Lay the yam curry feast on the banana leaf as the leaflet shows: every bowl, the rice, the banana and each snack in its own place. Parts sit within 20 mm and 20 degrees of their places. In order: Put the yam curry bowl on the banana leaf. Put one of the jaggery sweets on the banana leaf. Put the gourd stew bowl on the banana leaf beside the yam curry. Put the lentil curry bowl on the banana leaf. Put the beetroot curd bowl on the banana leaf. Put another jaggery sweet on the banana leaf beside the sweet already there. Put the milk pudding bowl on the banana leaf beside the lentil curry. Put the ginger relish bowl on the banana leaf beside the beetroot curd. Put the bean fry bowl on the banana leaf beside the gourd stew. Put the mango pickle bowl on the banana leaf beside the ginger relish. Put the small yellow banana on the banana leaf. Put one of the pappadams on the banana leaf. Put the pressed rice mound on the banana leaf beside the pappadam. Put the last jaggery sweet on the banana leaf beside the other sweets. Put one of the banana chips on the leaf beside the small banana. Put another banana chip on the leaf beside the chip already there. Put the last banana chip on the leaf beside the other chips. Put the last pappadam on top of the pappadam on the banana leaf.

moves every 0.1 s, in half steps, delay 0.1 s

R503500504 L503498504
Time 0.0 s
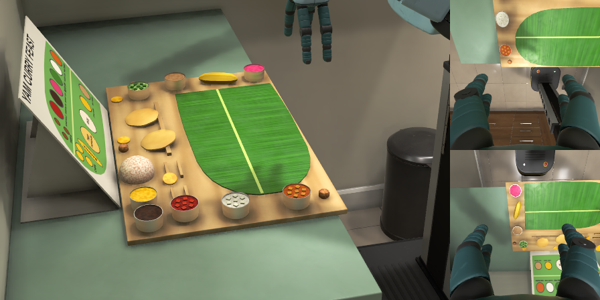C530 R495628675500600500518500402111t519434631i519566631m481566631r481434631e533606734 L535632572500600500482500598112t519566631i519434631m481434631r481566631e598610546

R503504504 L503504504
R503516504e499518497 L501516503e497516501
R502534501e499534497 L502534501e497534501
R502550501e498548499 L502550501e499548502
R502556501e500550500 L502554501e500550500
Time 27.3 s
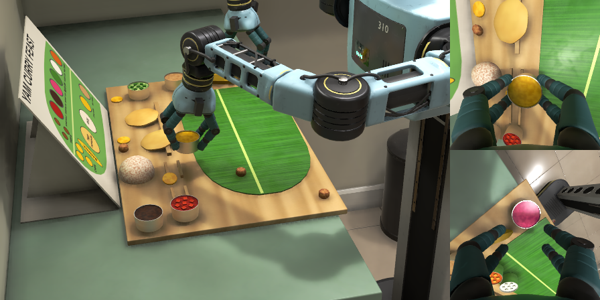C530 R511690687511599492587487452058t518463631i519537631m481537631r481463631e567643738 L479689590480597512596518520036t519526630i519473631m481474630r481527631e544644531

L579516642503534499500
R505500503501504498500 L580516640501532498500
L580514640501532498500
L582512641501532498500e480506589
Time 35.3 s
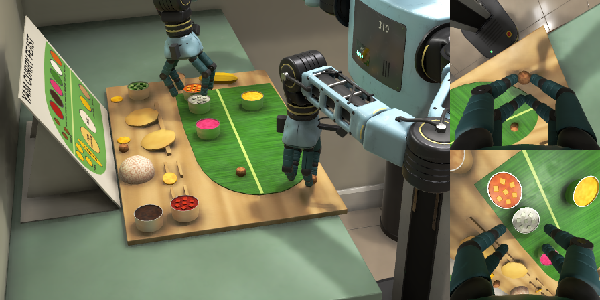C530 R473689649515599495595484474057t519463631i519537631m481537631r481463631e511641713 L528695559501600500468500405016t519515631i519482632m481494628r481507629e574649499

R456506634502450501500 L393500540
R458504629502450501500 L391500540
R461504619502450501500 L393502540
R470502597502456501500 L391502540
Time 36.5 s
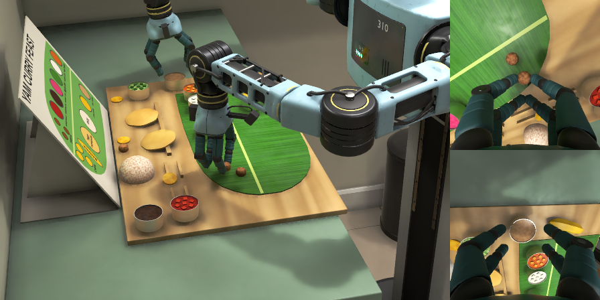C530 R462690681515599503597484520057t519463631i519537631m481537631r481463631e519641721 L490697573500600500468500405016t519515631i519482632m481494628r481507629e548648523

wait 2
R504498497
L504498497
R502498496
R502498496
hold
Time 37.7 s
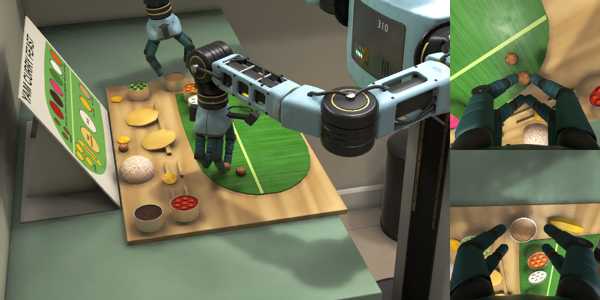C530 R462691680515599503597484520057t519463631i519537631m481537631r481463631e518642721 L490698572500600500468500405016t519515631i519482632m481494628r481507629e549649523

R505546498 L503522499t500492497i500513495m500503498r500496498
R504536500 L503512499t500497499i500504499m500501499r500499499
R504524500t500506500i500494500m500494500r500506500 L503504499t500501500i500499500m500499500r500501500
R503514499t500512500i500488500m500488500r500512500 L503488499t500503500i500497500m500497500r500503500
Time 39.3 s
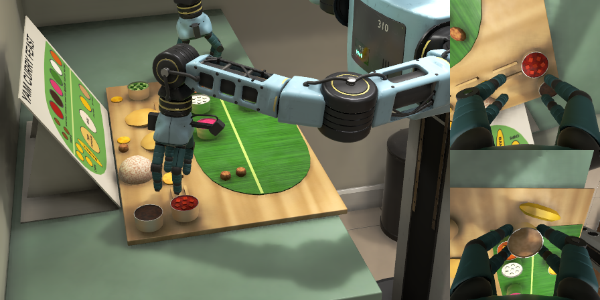C530 R485689674514599503597486520035t519474630i519526631m481526630r481474630e530641729 L467688543488599491485489402058t519537631i519463631m481464631r481536631e546642527

R616506468 L457502438489484513500
R598506473 L478500464
R575506479 L492498485495496506500
R545504486
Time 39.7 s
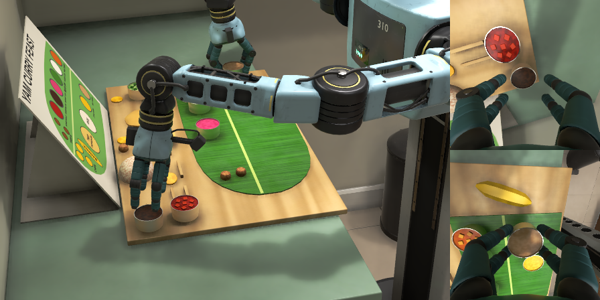C530 R503690669514599504597486520035t519474630i519526631m481526630r481474630e537641732 L460689533484598485494484401058t519537631i519463631m481464631r481537631e545641530

R521502493 L501500498
hold
hold
hold
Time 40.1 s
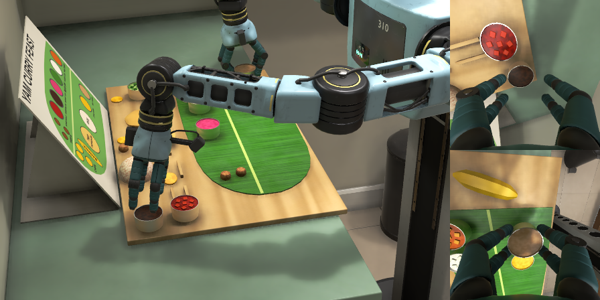C530 R507690668515599503597485520035t519475630i519526631m481526630r481474630e537641732 L459689533482597484495483402058t519537631i519463631m481464631r481537631e545641530

R503514499 L503518499
R503528499 L504536497
R503540499 L504550497
R503540499 L504550497
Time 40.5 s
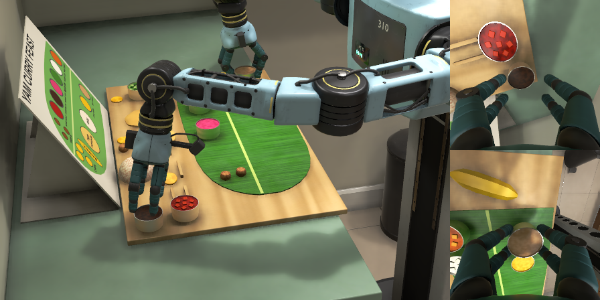C530 R507694668515599503597484520035t519475630i519526631m481526630r481474630e537641732 L459692533482597484495483402058t519537631i519463631m481464631r481537631e545644530

R503532499 L503540499
R504522500t499504499i500493499m500493499r500507499 L503528499t500494500i500506500m500506500r500494500
R503512499t500501500i500498500m500498500r500502500 L503516499t500488500i500512500m500512500r500488500
R503504499t500499500i500501500m500501500r500499500 Lt500488500i500512500m500512500r500488500
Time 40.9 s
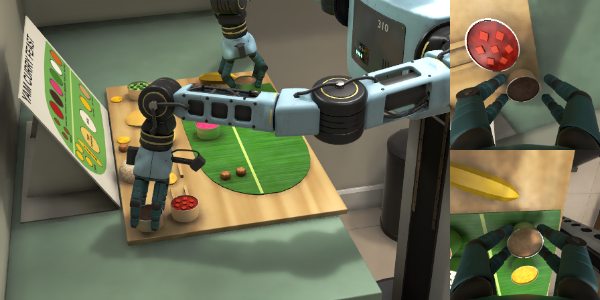C530 R507699668516599503597484520035t519474630i519526631m481526630r481474630e537642732 L459699533482597484495483402056t519536631i519464631m481464631r481536631e545646530

R503486499t500497500i500503500m500503500r500497500 Lt500488500i500512500m500512500r500488500
R501466498t500495500i500505500m500505500r500495500 Lt500498499i500503499m500504499r500496499
R487442498t500492500i500508500m500508500r500492500 L504488500t500496498i500508498m500508497r500492497
R470430498i500507500m500507500 L504474500t500493497i500513496m500513496r500487496e497482501
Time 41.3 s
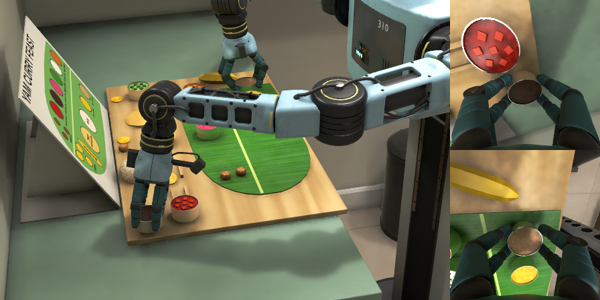C530 R507696668515599503597485520043t519470631i519530631m481530631r481471631e537641732 L459700533482597484495483402038t519526631i519472631m481473632r481527632e545647530

R431446499499500502500t500494500i500507500m500506500r500494500 L504446504
R397472500498500504500i500504500r500496500 L510428516500502500500m500512497r500488497
R375494500499500506500i500502500 L529436559500514500500
R366502500500500509500 L549462603501528498500
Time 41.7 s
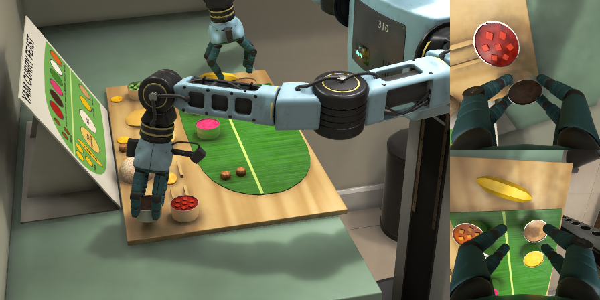C530 R494688668515599502597485520057t519464631i519537631m481536631r481464631e529642728 L460691535482597484494483402036t519525630i519473631m481474631r481526631e545642528

R366504500498500513500 L565486635501544498500
R366504500498500513500 L570498647501556498500e508504484
R366506500497500514500 L571502649501564498500e502504496
R366506500500500513500 L570504651501568498500e496504509
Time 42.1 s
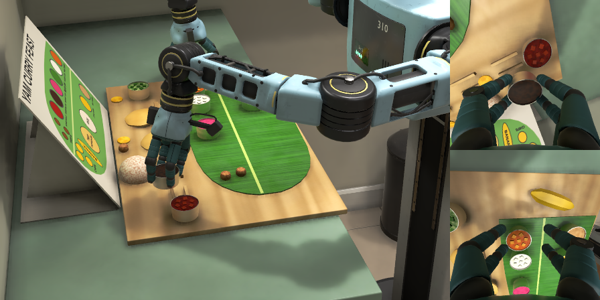C530 R474689668511599501597489520057t519463631i519537631m481537631r481463631e521643723 L468688554479597488474482405036t519525630i519473631m481474631r481526631e547642525

R370506500499500515500e443482440 L570504651502568496500e488508519
R379504500500500513500e447478440 L571504649502568496500e481508529
R402504500500500513500 L566504638504568497500e484508532
R428504500501502512500 L560504622503568499500
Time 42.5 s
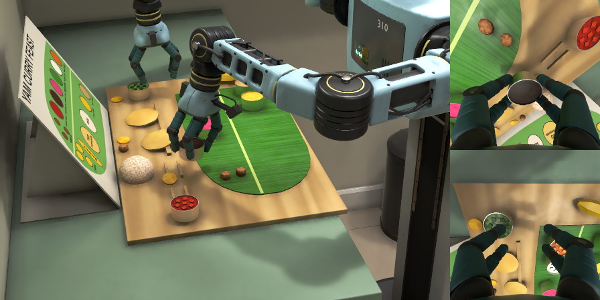C530 R448690668505600500598495520057t519463631i519537631m481537631r481463631e509641710 L481689583476597497435482426036t519525630i519473630m481474631r481526631e545643528

R460504500500500509500 L547504595503560499500
L535506569501550498500
R498500499500500504500 L521504539501530498500
hold
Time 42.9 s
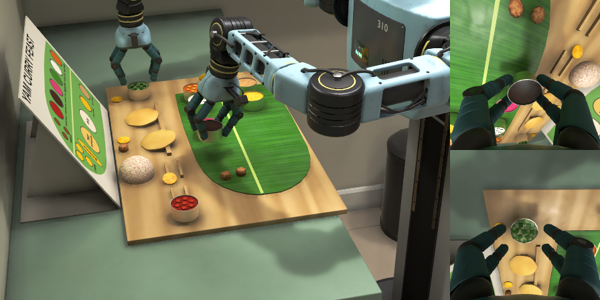C530 R441691669501600500598499520057t519463631i519537631m481537631r481463631e507641707 L488690599478597506414483452036t519525630i519473630m481474631r481526631e543644533

L504500504502504501500
hold
L503498499
R503500499 L503500499
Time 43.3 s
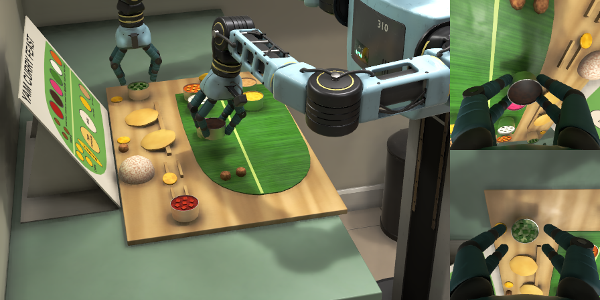C530 R441691669500600500598500520057t519463631i519537631m481537631r481463631e507641708 L489691600478597507412483455036t519525630i519473630m481474631r481526631e543644533

R503514499 L503512499
R503528499 L503526499
R504538497 L501536498
R504538497 L502538496
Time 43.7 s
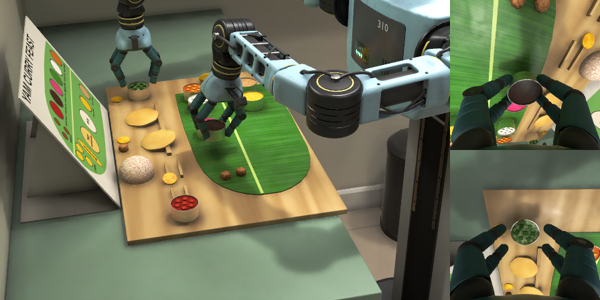C530 R441694669500600500598500520057t519463631i519537631m481537631r481463631e507642708 L489693600478597507412483455036t519525630i519473630m481474631r481526631e543646533

R503532499 L504530497
R503522499t499506500i500494500m500494500r500506500 L503520499t500496499i500509498m500509498r500491498
R503512499t499512500i500488500m500488500r500512500 L504512500t500499500i500503500m500503500r500497500
Rt500512500i500488500r500512500 L503504499t500501500i500499500m500499500r500501500
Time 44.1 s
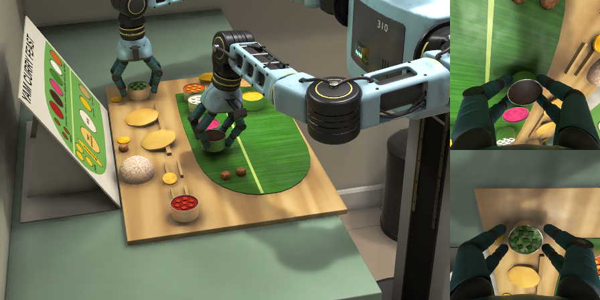C530 R441700668500600500598500520052t519466631i519535631m481534631r481465631e507644708 L488698600478597507412483455036t519525630i519473630m481474631r481526631e544648533

R503490499t500512500i500488500m500488500r500512500 L503488499t500503500i500497500m500497500r500503500
R506474496t501500500i500498500m500499500r500501500 L502468496t500505500i500495500m500495500r500505500
R519456485t500502499i500494498m500495499r500504499 L500442487t500508500i500492500m500492500r500508500
R538446468t500503499i500492498m500493498r500506498 L496426467t499507501
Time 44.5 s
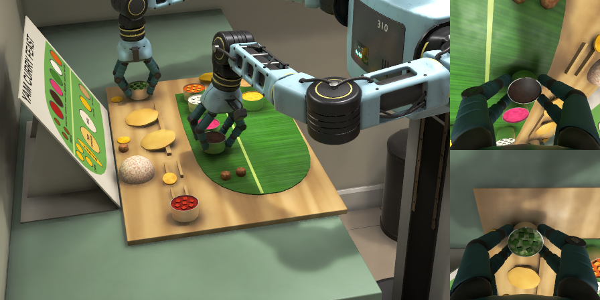C530 R441698668500600500598500520037t519474631i519527632m481527631r481474631e507643708 L488696600478597507412483455044t519529630i519470631m481470631r481530631e544646532

R563452444t500505499i500492498m500492498r500507498 L487442422499504497500t499506501m500494500r500506500
R584464426t500506499i500492498m500492498r500508498 L477470377497508492500i500497500e529482443
R597478412t500506498i500490497m500491497r500509497 L469496346496514487500t500502500
R602486408m500490497r500510497e501492498 L465502337494518486500
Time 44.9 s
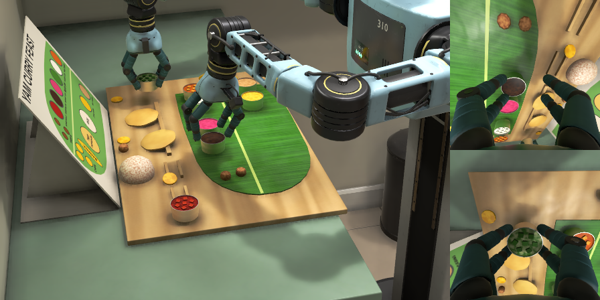C530 R452691659499600500598501519035t519474631i519526631m481526631r481474631e509641710 L485688586480598507411485458056t518536631i519464631m481464631r481536631e548643524

R603492410 L465504337493520483500
R602496412m500491498 L467504341490520484500
R601498414t499506499 L470506353490520484500
R595500418 L475506371489520486500
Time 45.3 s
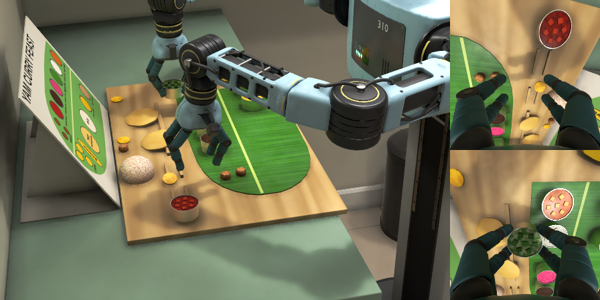C530 R468690643499600500598501519035t519474630i519526630m481525630r481475630e508641709 L479688558491599505405493470057t519537631i519463631m481463631r481537631e551642519

R579502432 L480510401491518487500
R559504449 L486512428492514489500
R535502470 L495510462494508495500
R518502487
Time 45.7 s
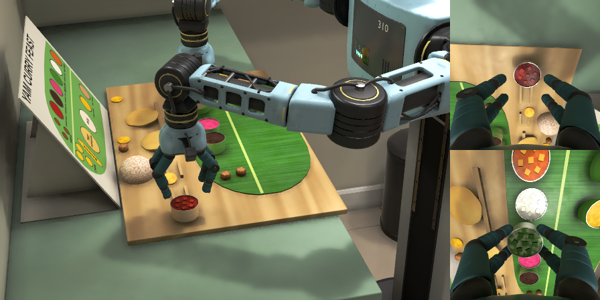C530 R481690632499600500598501520035t519474630i519526630m481525630r481475630e505641704 L476690541500600502402500480057t519537631i519463631m481463631r481537631e550642521

hold
L502500501497500501500
hold
R503498499
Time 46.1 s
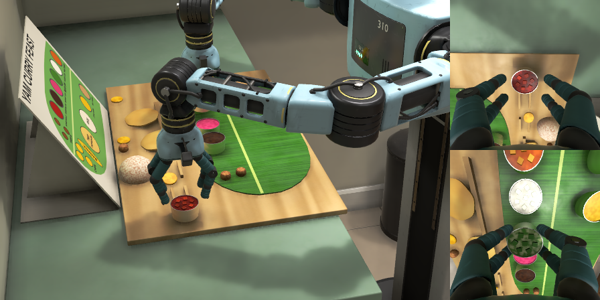C530 R482690631500600500598500520035t519474630i519526630m481525630r481475630e505641704 L475691540500600500402500480057t519537631i519463631m481463631r481537631e550642521

R503500499 L503502499
R503512499 L503514499
R504528502 L502530501
R504538502 L502540501
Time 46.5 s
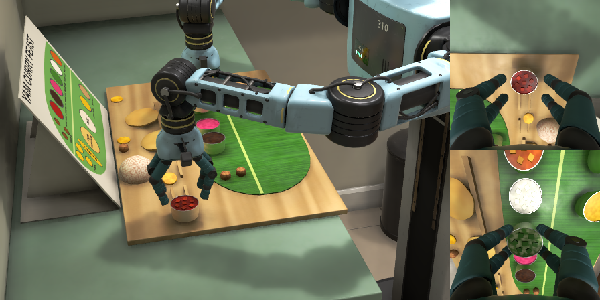C530 R482692631500600500598500520035t519474630i519526630m481525630r481475630e505642704 L475692540500600499402500480057t519537631i519463631m481463631r481537631e550643521

R502540501e500510500 L502542501
R502532501e500506500 L502534501
R503522499t500505499i500493498m500493498r500507498e498500499 L504524500t500494500i500506500m500506500r500494500
R503512499t500502500i500498500m500498500r500502500e498502499 L504514500t500488500i500512500m500512500r500488500e499502502
